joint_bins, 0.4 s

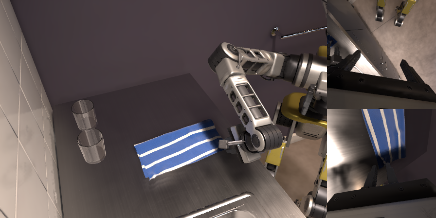R joints -60 147 54 87 -68 113 83, 412 -296 947, -41 -47 -78, -51 -59 63, 24. L joints 114 0 -68 81 112 -114 90, 337 -55 1102, 0 0 -100, 0 100 0, 110. Torso joints 305. Camera 1041 -223 1637, -68 -33 -66, -42 91 -3

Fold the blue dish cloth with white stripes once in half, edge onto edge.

160 128 125 108 144 128 102 93 129 128 128 126 128 127 127 255 127
